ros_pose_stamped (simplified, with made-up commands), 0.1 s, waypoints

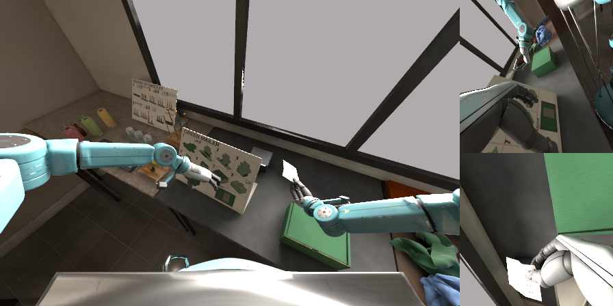R 437 -278 1024, 99 15 -1, -1 1 -100, 0, tips 15 40 124, 20 50 124, 5 49 125. L 399 105 1040, 0 0 -100, -4 100 0, 83, tips 15 2 124, 21 -95 126, 4 -96 125. Base. Head 0 49. Camera 94 0 1600, 66 0 -75, 0 -100 0
right_pose: {position: {x: 0.4374, y: -0.2782, z: 1.0241}, orientation: {x: -0.537, y: 0.463, z: -0.457, w: 0.537}}
right_gripper: {position: 0.0000}
right_thumb: {thumb_x: 0.0155, thumb_y: 0.0401, thumb_z: 0.1238}
right_index: {index_x: 0.0203, index_y: 0.0504, index_z: 0.1237}
right_middle: {middle_x: 0.0050, middle_y: 0.0494, middle_z: 0.1250}
left_pose: {position: {x: 0.3989, y: 0.1048, z: 1.0403}, orientation: {x: -0.019, y: 1.000, z: 0.001, w: 0.001}}
left_gripper: {position: 0.0832}
left_thumb: {thumb_x: 0.0150, thumb_y: 0.0024, thumb_z: 0.1240}
left_index: {index_x: 0.0215, index_y: -0.0953, index_z: 0.1259}
left_middle: {middle_x: 0.0039, middle_y: -0.0962, middle_z: 0.1250}
base: {forward: 0.0000, left: 0.0000, turn_left: 0.000}
head: {pan: -0.001, tilt: 0.850}

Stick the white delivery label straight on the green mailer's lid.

right_pose: {position: {x: 0.4332, y: -0.2806, z: 1.0264}, orientation: {x: -0.537, y: 0.462, z: -0.458, w: 0.537}}
right_gripper: {position: 0.0004}
right_thumb: {thumb_x: 0.0165, thumb_y: 0.0571, thumb_z: 0.1168}
right_index: {index_x: 0.0199, index_y: 0.0424, index_z: 0.1201}
right_middle: {middle_x: 0.0050, middle_y: 0.0435, middle_z: 0.1221}
left_pose: {position: {x: 0.3990, y: 0.1050, z: 1.0402}, orientation: {x: -0.019, y: 1.000, z: 0.001, w: 0.001}}
left_gripper: {position: 0.0825}
left_thumb: {thumb_x: 0.0161, thumb_y: 0.0020, thumb_z: 0.1245}
left_index: {index_x: 0.0220, index_y: -0.0945, index_z: 0.1253}
left_middle: {middle_x: 0.0047, middle_y: -0.0967, middle_z: 0.1253}
base: {forward: -0.0001, left: 0.0003, turn_left: 0.001}
head: {pan: 0.008, tilt: 0.850}
